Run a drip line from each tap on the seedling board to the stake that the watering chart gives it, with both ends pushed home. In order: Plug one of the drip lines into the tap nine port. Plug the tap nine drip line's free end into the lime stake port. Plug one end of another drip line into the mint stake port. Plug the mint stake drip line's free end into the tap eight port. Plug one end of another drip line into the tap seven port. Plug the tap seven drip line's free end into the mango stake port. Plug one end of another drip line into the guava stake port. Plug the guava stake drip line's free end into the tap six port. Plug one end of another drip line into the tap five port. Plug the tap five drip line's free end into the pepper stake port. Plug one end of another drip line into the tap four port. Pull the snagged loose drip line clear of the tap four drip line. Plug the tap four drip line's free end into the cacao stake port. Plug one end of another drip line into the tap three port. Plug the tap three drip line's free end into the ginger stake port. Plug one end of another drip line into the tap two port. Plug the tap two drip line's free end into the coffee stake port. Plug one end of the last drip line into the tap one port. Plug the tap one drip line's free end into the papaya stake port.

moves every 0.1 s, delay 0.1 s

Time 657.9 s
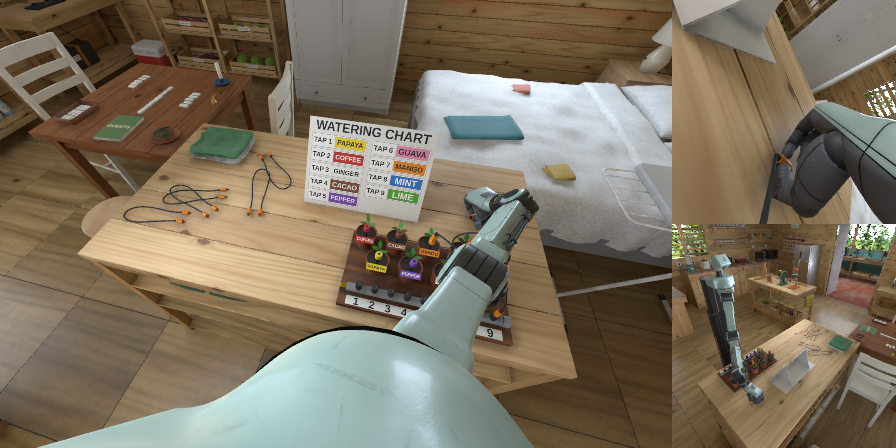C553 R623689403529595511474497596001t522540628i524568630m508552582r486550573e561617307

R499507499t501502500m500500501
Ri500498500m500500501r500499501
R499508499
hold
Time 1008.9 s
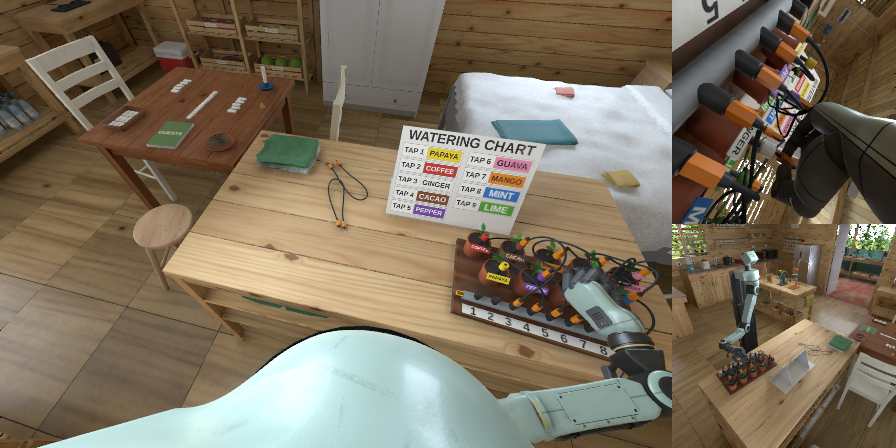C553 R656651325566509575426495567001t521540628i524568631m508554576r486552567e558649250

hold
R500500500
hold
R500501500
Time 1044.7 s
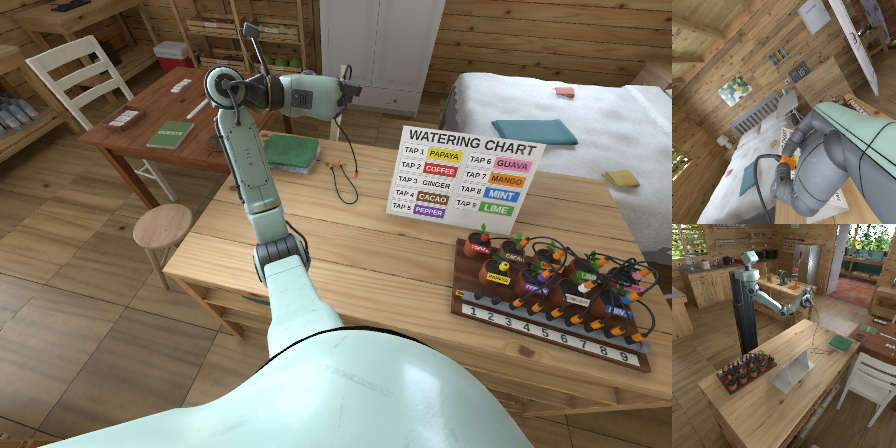C553 R504575403553527580584499445001t523541629i525568630m508554576r486551568e469625319

R511504474500506499500
R511504472501506499500
R511504472501507500500
R511503473500507500500
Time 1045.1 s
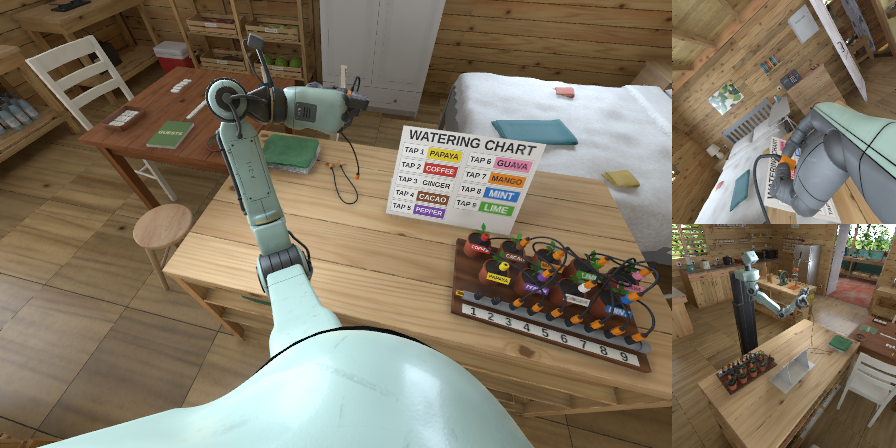C553 R508576392559527576579499439001t523541629i525568630m508554576r486551568e470630315

R511503473500507500500
R512504473500507499500
R512505473500506499500
R514505474501506500500
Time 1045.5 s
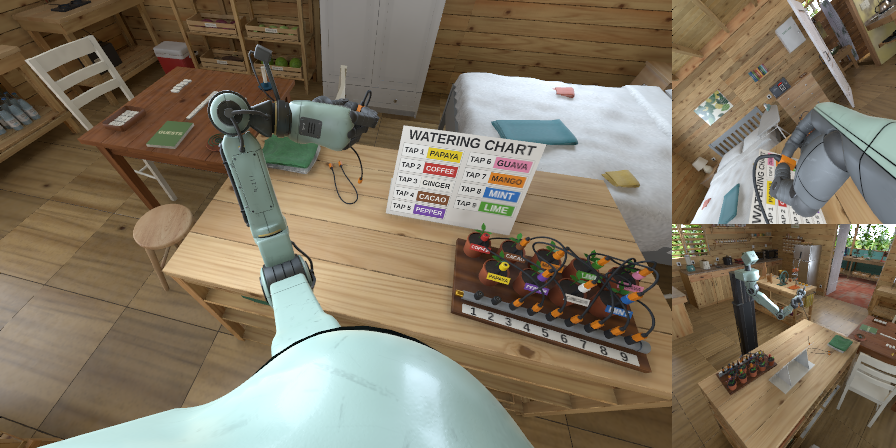C553 R513578379566526570573499432001t523541629i525568630m508554576r486551568e472635312

R516506475501506500500
R517507476500506500500
R517508477500506499500
R516509478500506499500
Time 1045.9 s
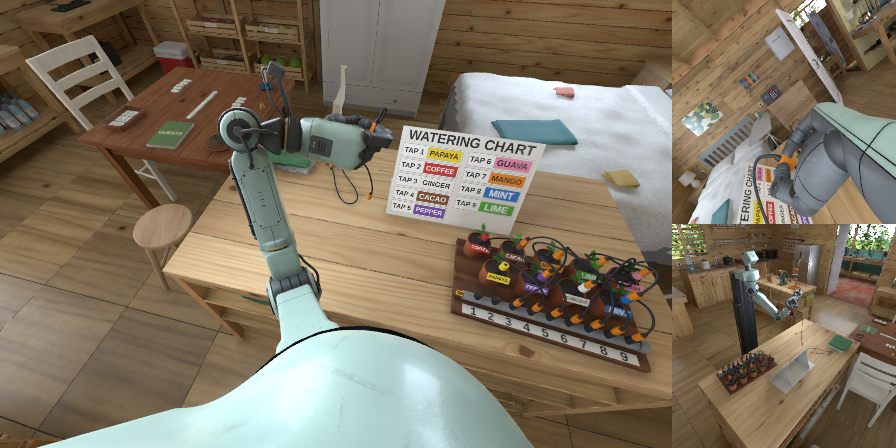C553 R520580368571526565567500426001t523541629i525568630m508554576r486551568e475640308

R516509478500505500500
R517509478500505500500
R518509478500505500500
R518508477500506500500
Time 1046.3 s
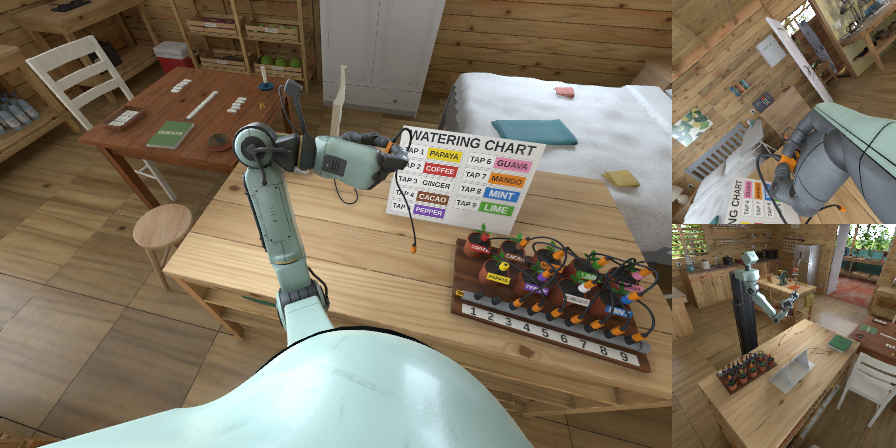C553 R528584358576525560562499421001t523541629i525568630m508554576r486551568e479645303

R518508477500506500500
R518509478500505499500
R518510478500505499500
R518512480501505500500
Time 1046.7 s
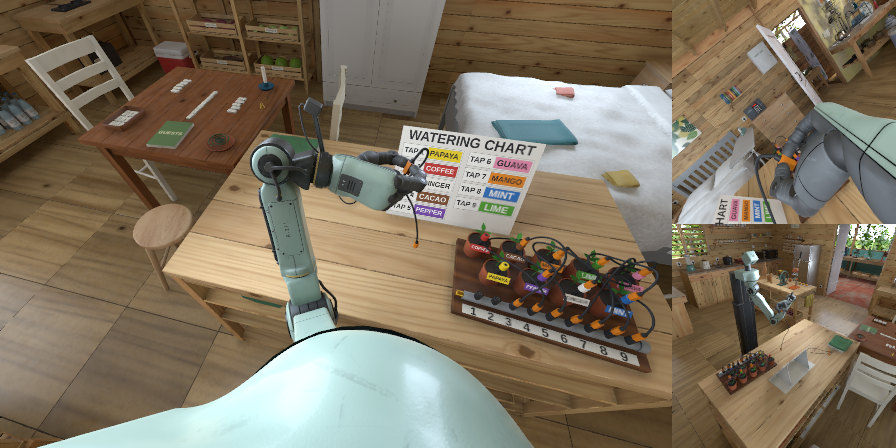C553 R536588347581525554556499417001t523541629i525568630m508554576r486551568e484650297

R518515484501505500500
R515521493500504500500
R512525504499503500500
R508526513
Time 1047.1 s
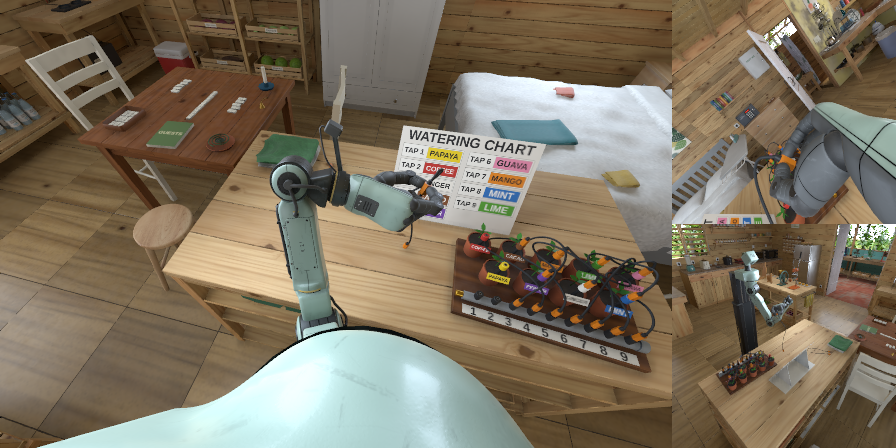C553 R543595340584524549551500414001t523541629i525568630m508554576r486551568e489655290

R505524518t502512494i502490495
R504523519500500500500
R505523519
R507524518501500500500
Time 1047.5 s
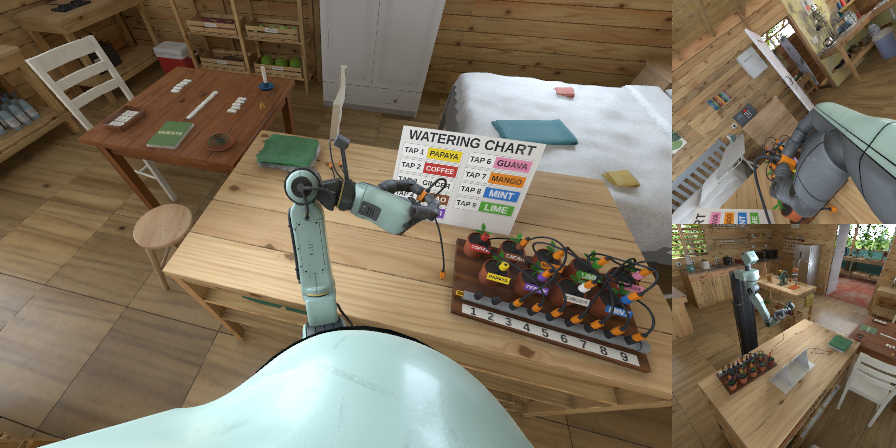C553 R546606347585524547549499413001t523541629i525568630m508554576r486551568e492657287

R508525516
R511525511500499500500
R513525505500499499500
R516525498501499499500
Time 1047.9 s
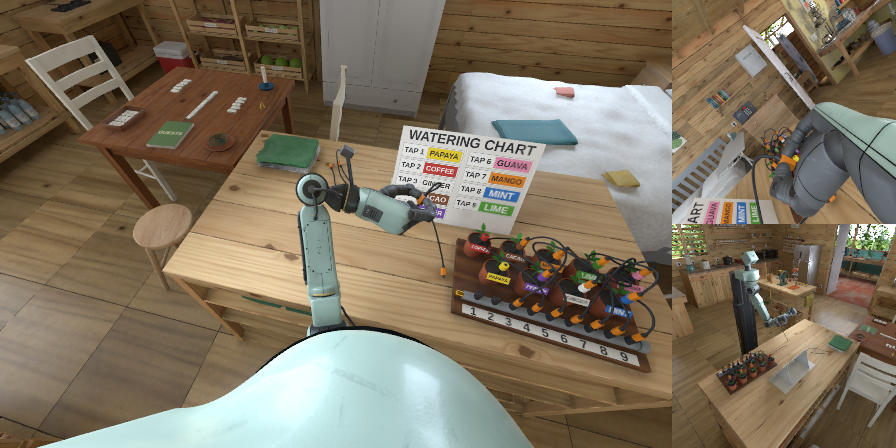C553 R550617354585522547549499413001t523541628i525568630m508554576r486551568e495658285

R517523493
R518522490500499499500
R518521489
R518521488501499499500
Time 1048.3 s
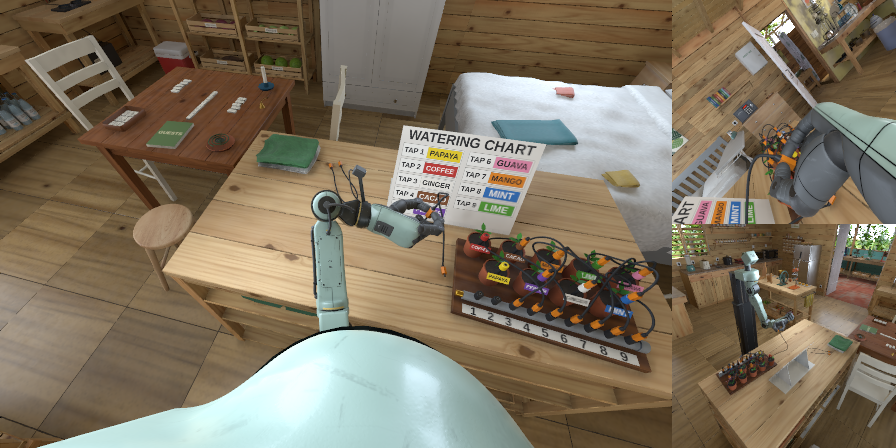C553 R558628352585520549550499413001t523541628i525568630m508554576r486551568e498662277

R518521487
R519519486
R520516485500499499500
R520514483
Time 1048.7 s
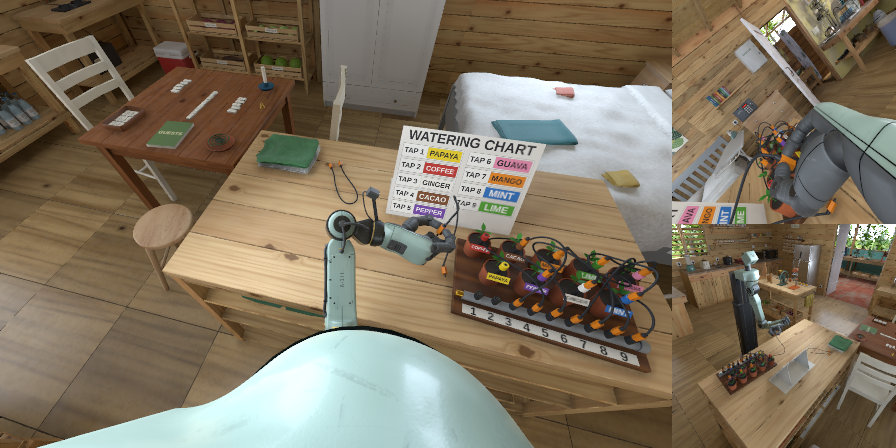C553 R566637347585519550551499414001t523541628i525568630m508554576r486551568e500664267

R520513480
R520512480501499500500
R520511481501499499500
R520511481
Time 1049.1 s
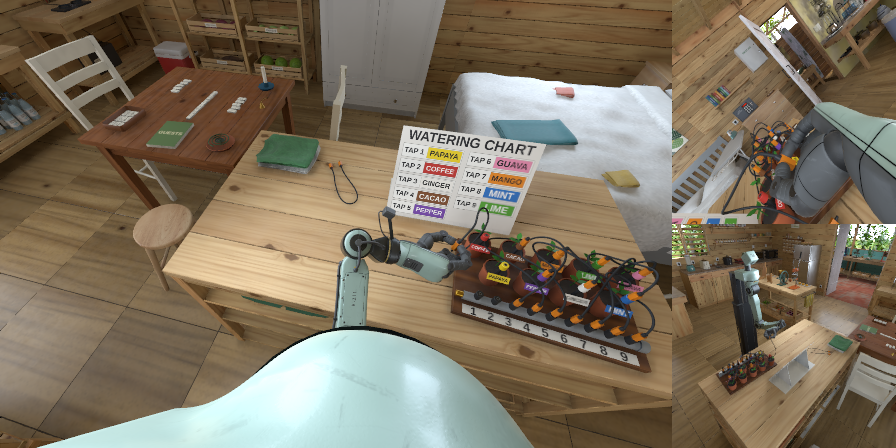C553 R576643338584518551552499415001t523541628i525568630m508554576r486551568e501666256

R519512481500499499500
R519512481
R521512481501499499500
R524511483501498499500
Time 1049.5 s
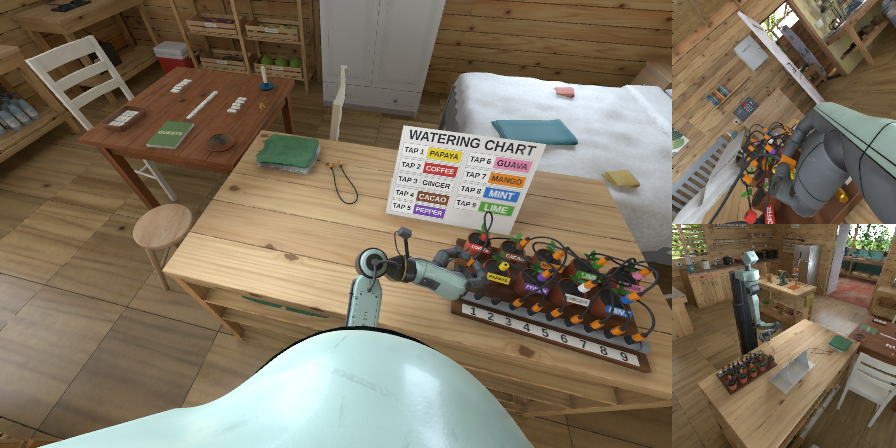C553 R584648330583517553553499415001t523541628i525568630m508554576r486551568e501667247

R526511486501498499500
R527510489501497499500
R527510490500497499500
R528510491500497499500
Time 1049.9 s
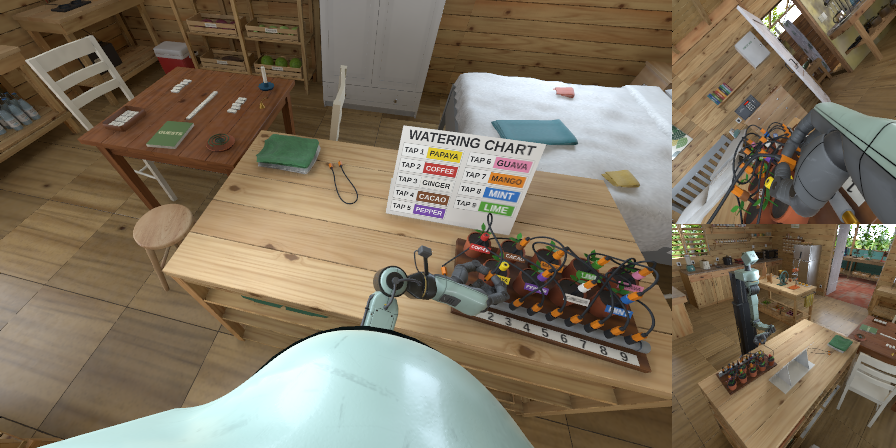C553 R596653324581514556557500418001t523541628i525568630m508554576r486551568e499667240

R528512493501496499500
R523514495501497499500
R516514496500498499500
R509512498
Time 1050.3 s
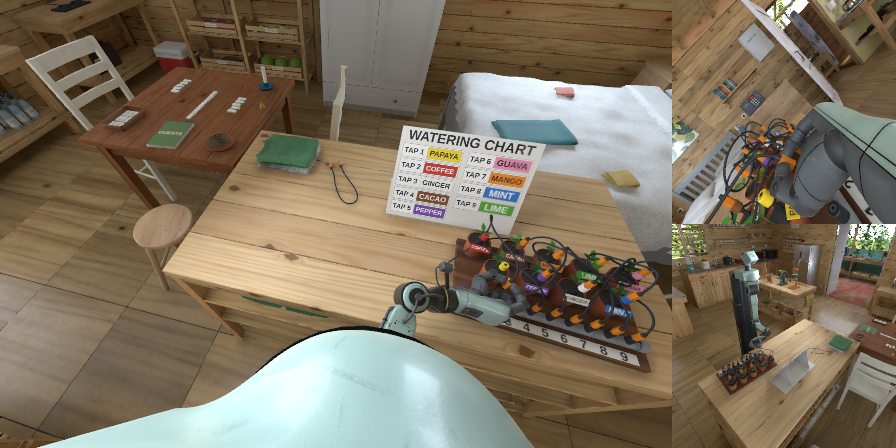C553 R607658321579512561561500421001t523541628i525568630m508554576r486551568e498667239

R504509499
R502504500500500500500
hold
hold
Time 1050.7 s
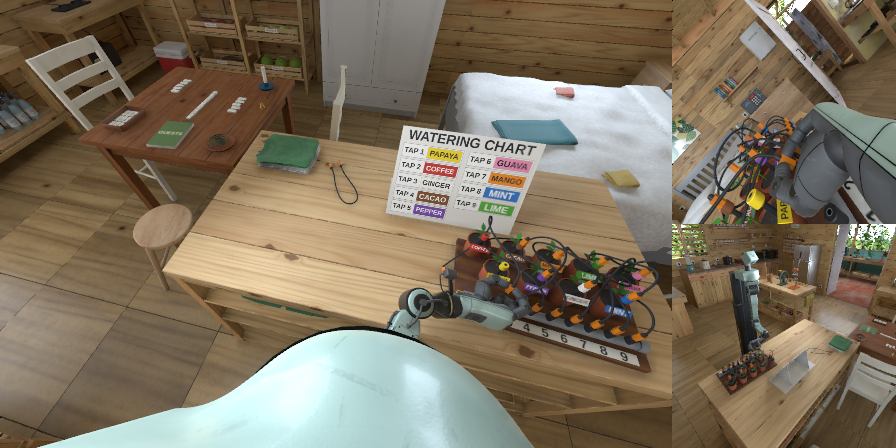C553 R610662320578512562562499422001t523541628i525568630m508554576r486551568e498667239

hold
R500501500t501511495
R500503500i502491496
R500505500
R499507500501500499500
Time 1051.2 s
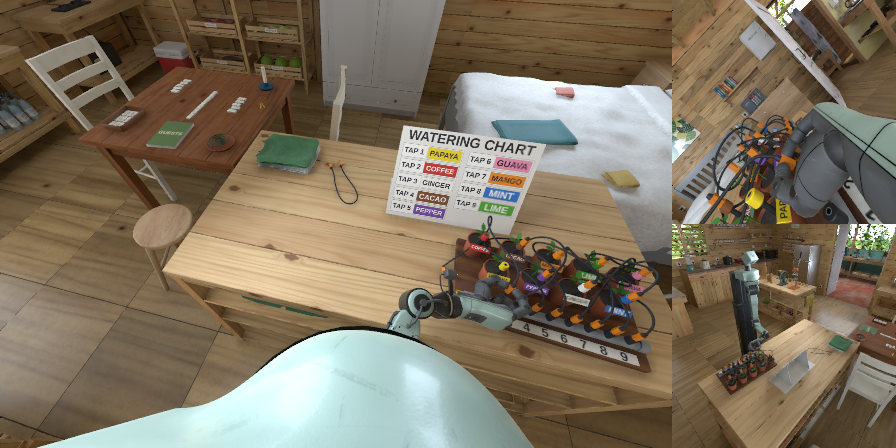C553 R610663320578512562562499422001t523541628i525568630m508554576r486551568e498667239

R499508500
R499509499
R500509499501500499500
R500508500
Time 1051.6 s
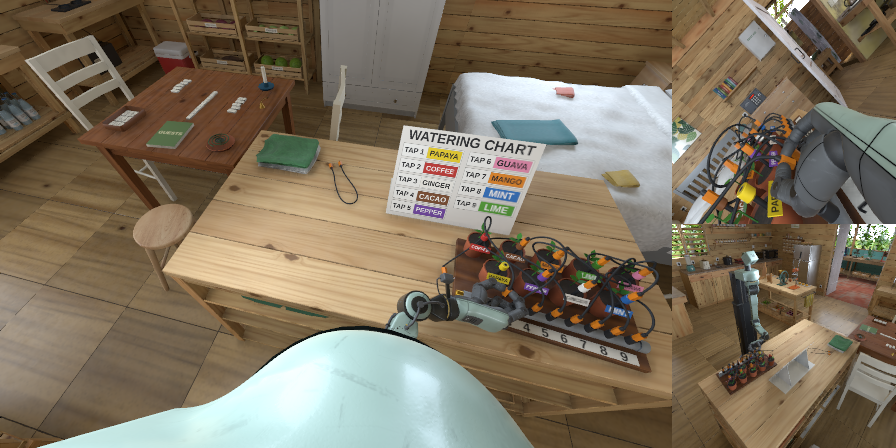C553 R610667320578511562562499422001t522541628i526568630m508554576r486551568e497667239

R500507500
R500506500501500500500
R500505499
R500503499
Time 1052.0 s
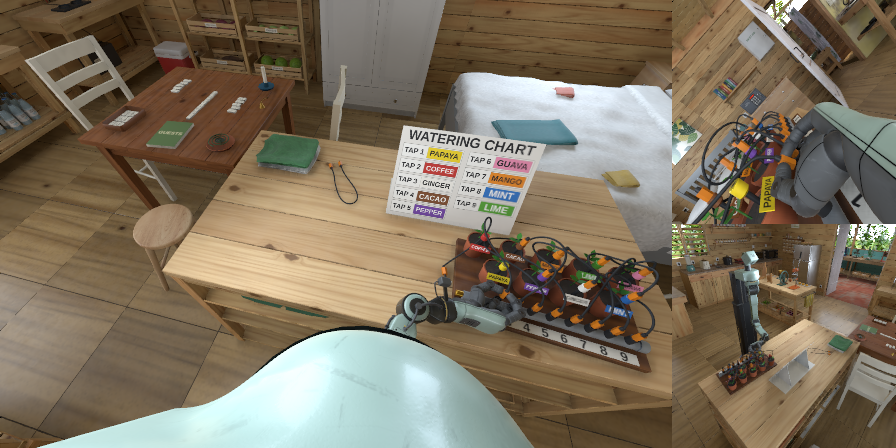C553 R610670320578509562562500422001t522541628i526568630m508554576r486551568e497667239

hold
R500501500
hold
hold
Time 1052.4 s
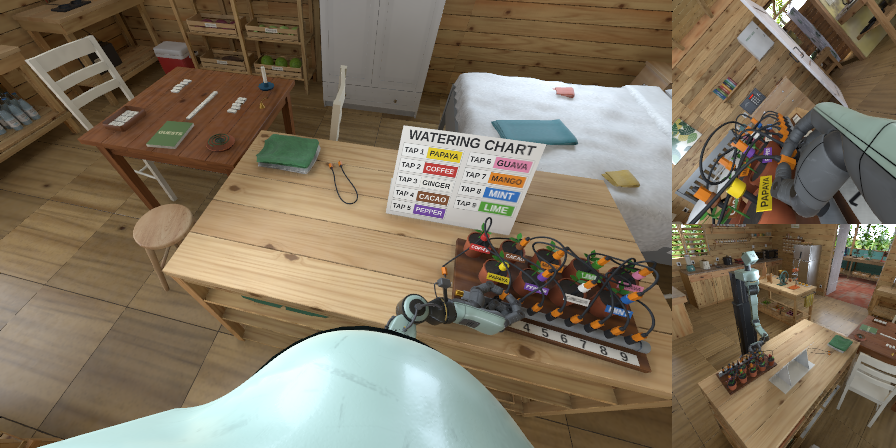C553 R610670320578509562562500422001t522541628i526568631m508554576r486551568e497667239

hold
hold
hold
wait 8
Rt503510496
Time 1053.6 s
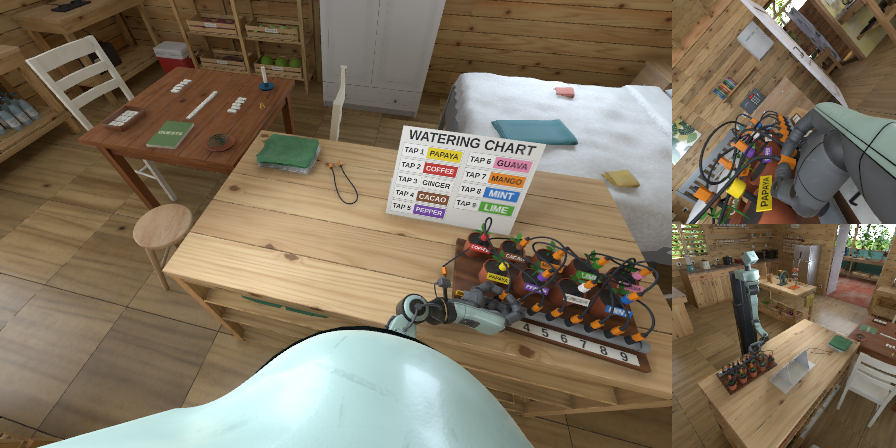C553 R610670320578509562562500422001t522541628i526568631m508554576r486551568e497667239

hold
hold
hold
hold
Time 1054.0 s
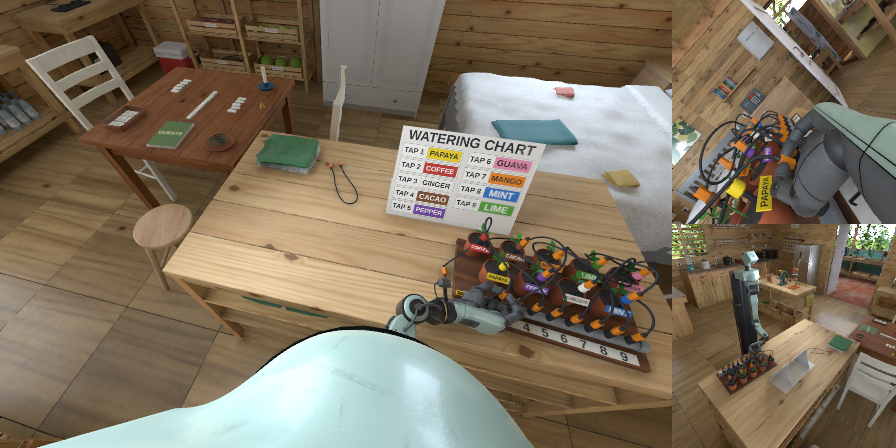C553 R610670320578509562562500422001t523541628i526568631m508554576r486551568e497667239

R500500500500500499500
hold
hold
hold
hold
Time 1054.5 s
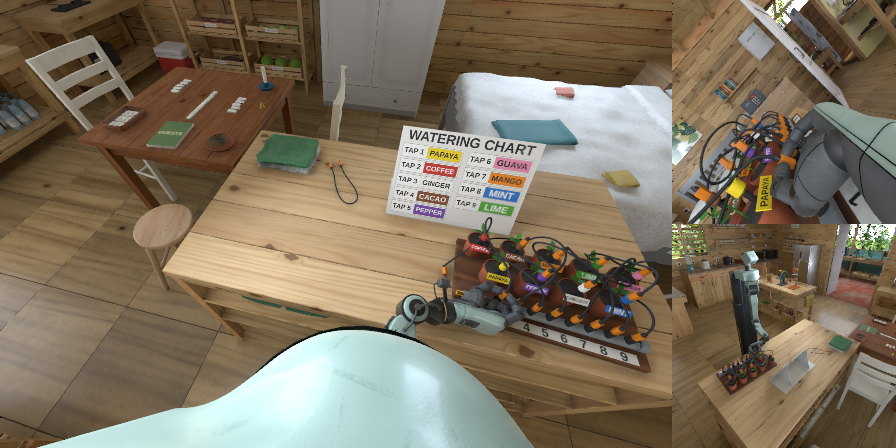C553 R610670320578509562562499422001t523541628i526568631m508554576r486551568e497667239

hold
hold
hold
hold
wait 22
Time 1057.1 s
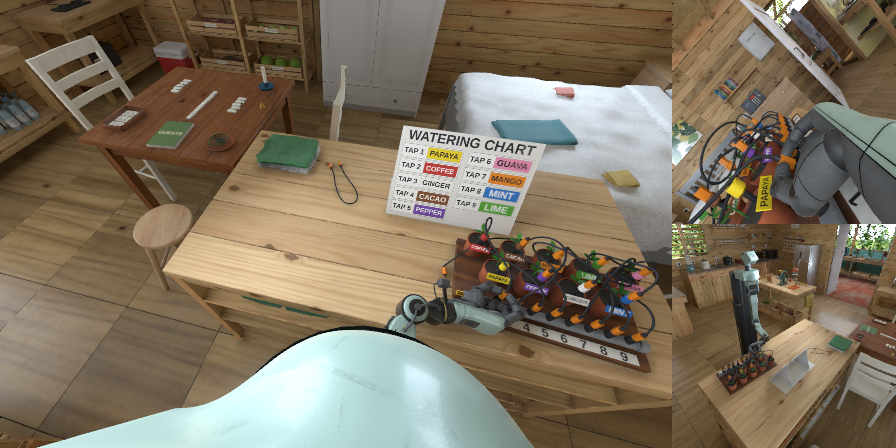C553 R610670320578509562562499422001t523541628i526568631m508554576r486551568e497667239

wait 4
R499499500
R499498501
hold
R499499501
R499500501
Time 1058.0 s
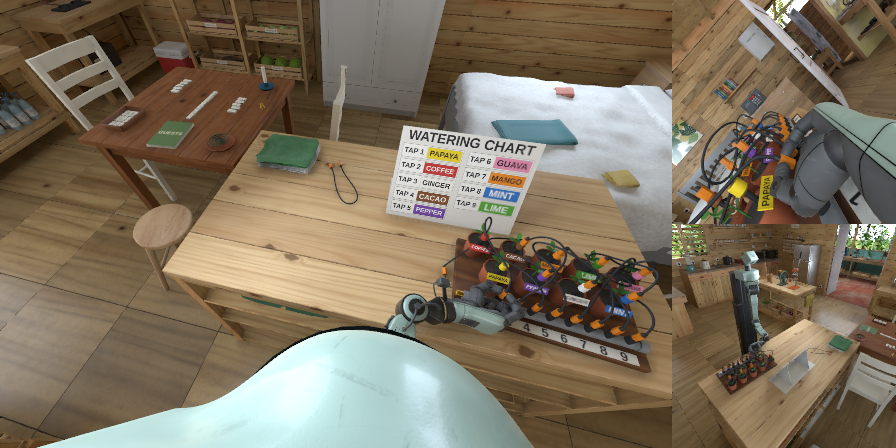C553 R610670320578509562562499422001t523541628i526568631m508554576r486551568e497667239

R499501502
hold
hold
hold
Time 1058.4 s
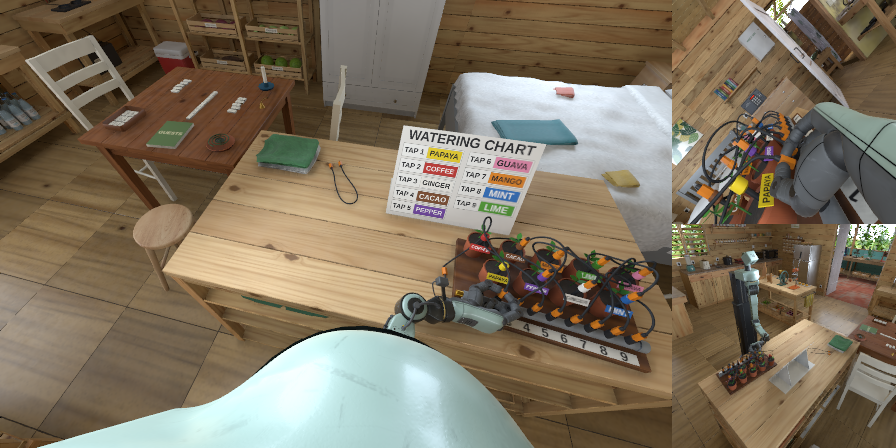C553 R609670321578509562562499422001t523541628i526568631m508554576r486551568e498667239

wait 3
Rt503509497i501490494
R500501500i501491494
R500502500t502509497i501491495
R501502500
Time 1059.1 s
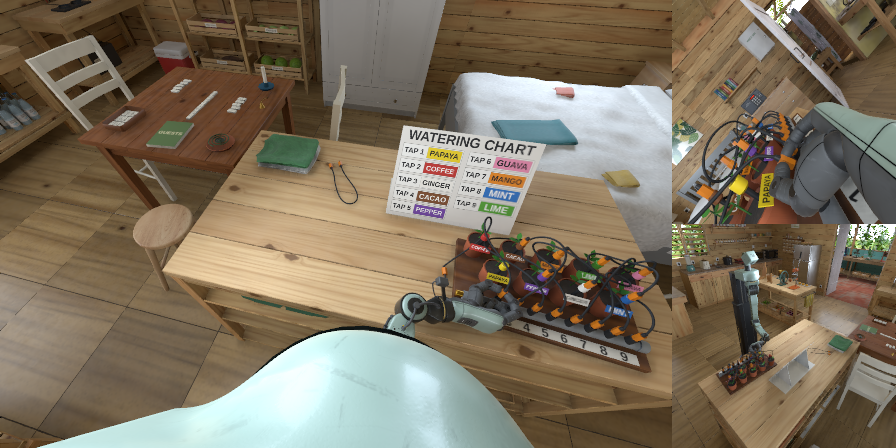C553 R609670321578509562562499422001t524541629i525568630m508554576r486551568e498667239

R500502500
Ri501492496
R499502500
R500503500
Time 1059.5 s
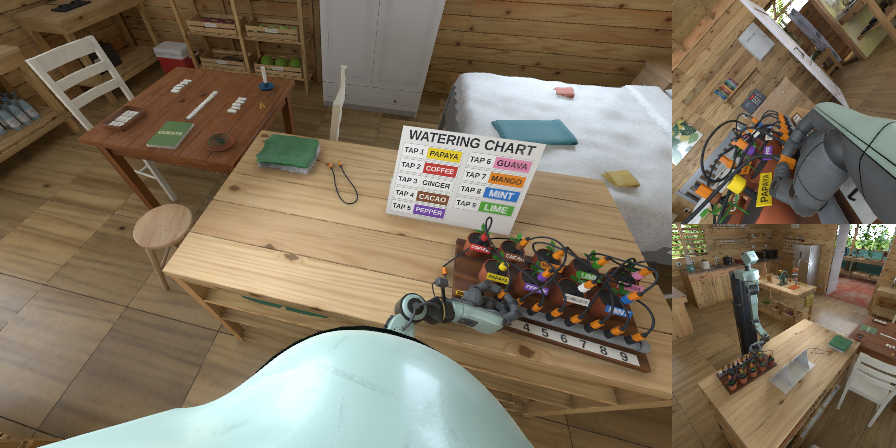C553 R609671321578508562562499422001t524541629i525568630m508554576r486551568e498667239

R500500500
hold
hold
hold
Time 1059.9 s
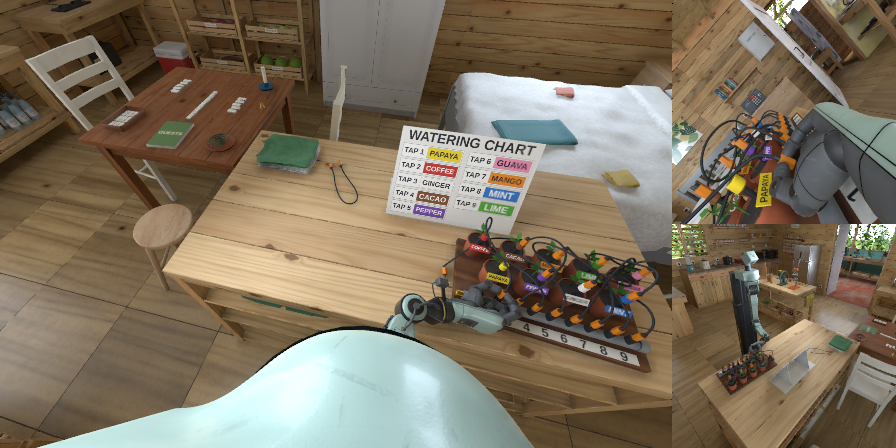C553 R609671321578509562562499422001t524541629i524568631m508554576r486551568e497667239

hold
hold
Rt501508497
Rt501507497i501492496
R499501500i501493496
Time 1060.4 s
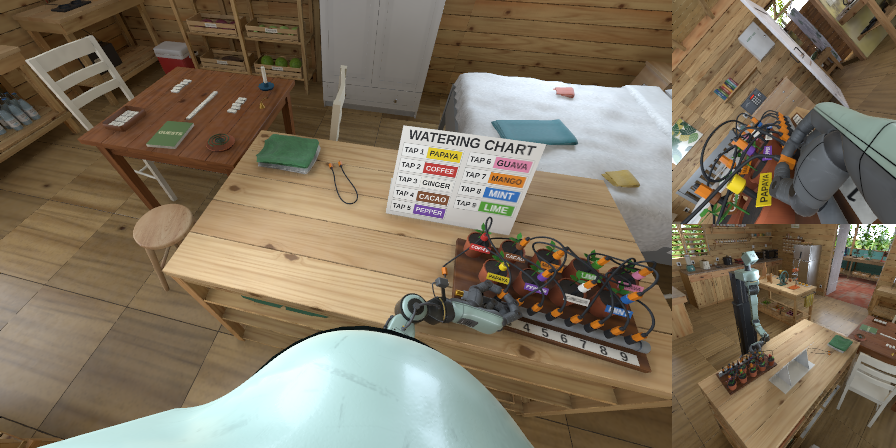C553 R609671321578509562562499422001t524541629i524568631m508554576r486551568e497667239

hold
R499501499t501506497
R498502499i501493496
R498501499t501506498
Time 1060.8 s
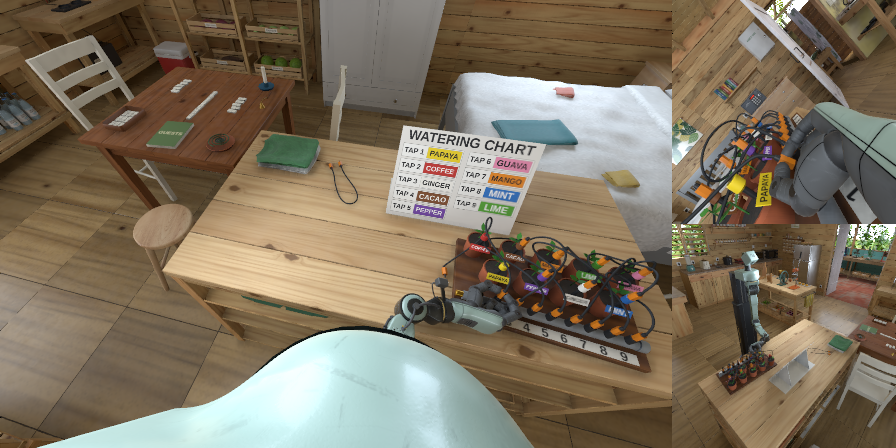C553 R609671320578509562562499422001t524541629i524568631m508554576r486551568e497667239

R498501498i501494497
hold
R499501498
R498501498
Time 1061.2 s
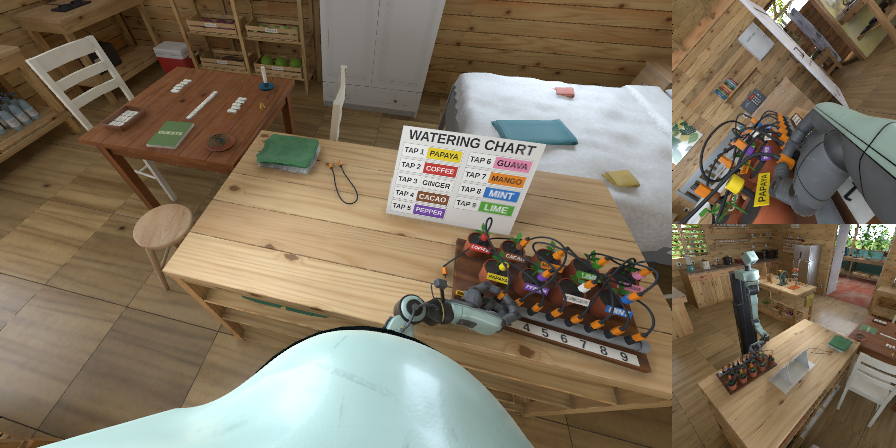C553 R609671320578509562562499422001t524541629i525568630m508554576r486551568e497667238

hold
R499501499
R499501499
Rt499506497i501494497
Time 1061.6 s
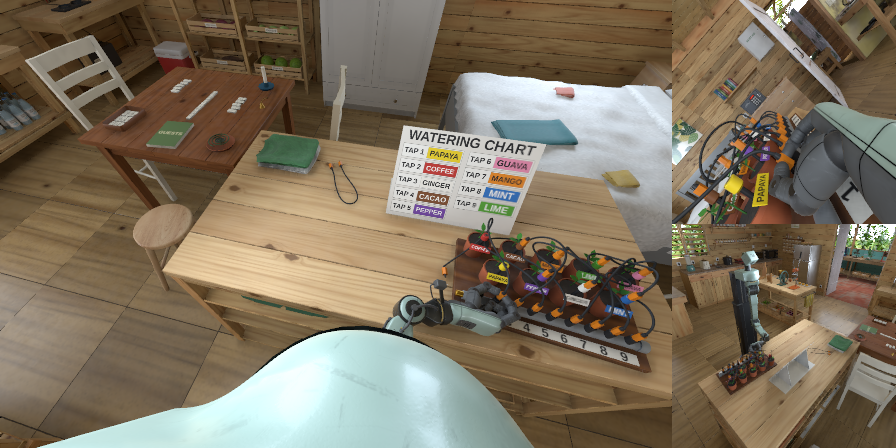C553 R608671319578508562562499422000t525542629i525567630m508554576r486551568e497667238

R499501499
hold
hold
R500502499t499507497i501493497
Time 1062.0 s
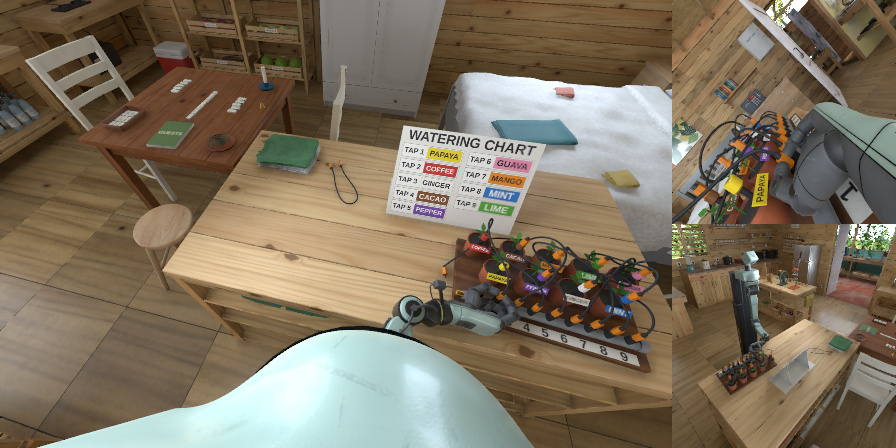C553 R608671319578508562562499422000t524542629i525567630m508554576r486551568e497667237

R500502499500500501500t500509496i502491496
R500501499499500502500
R499501499498500502500t500510496i502491495
R499502499497500503500
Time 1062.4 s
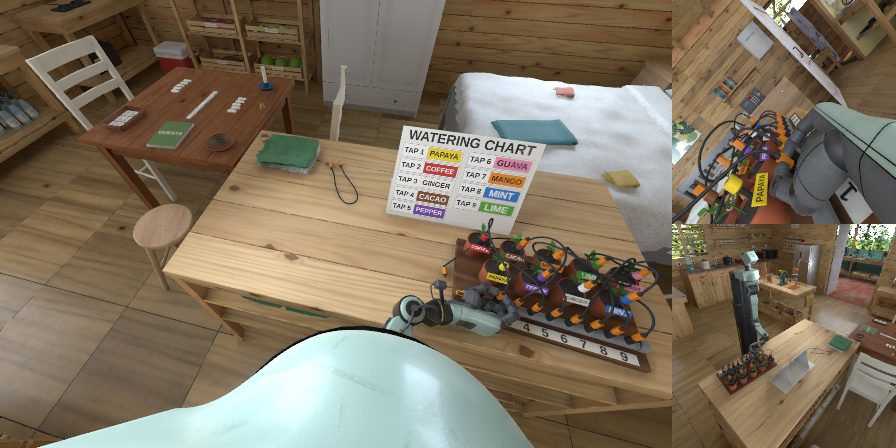C553 R608671319578510562562500422000t524542629i525567630m508554576r486551568e497667237

R500502498497500504500
R500501498497500504500
R499501498498500503500
R499502498498500502500
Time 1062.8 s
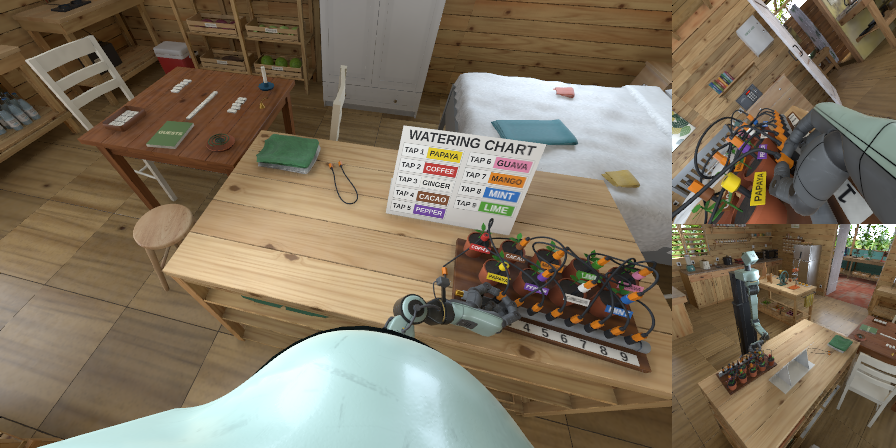C553 R608672319577516561562500422000t524542629i525567631m508554576r486551568e496667237

hold
hold
hold
Rt499512494i501489493
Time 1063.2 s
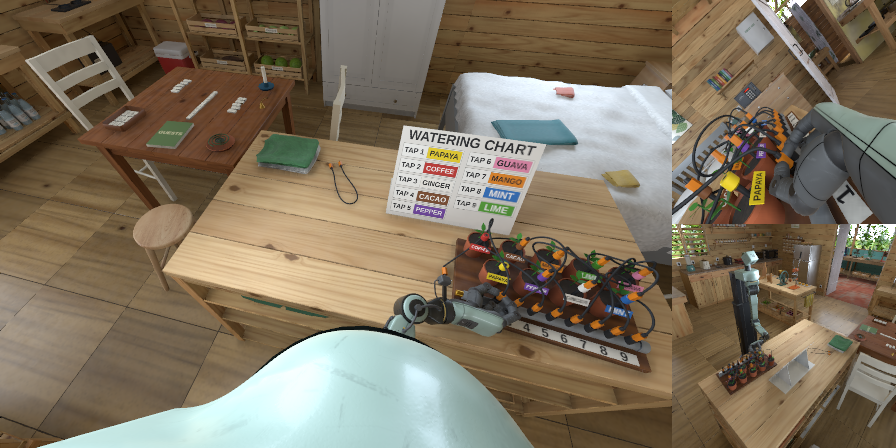C553 R608672319577519561562499422000t524542629i525567631m508554576r486551568e496667237

R499501499t500518490i503483489m500500501
Rt501520489i504481487
Rt501520489i504480487m500500499
Rm500500499
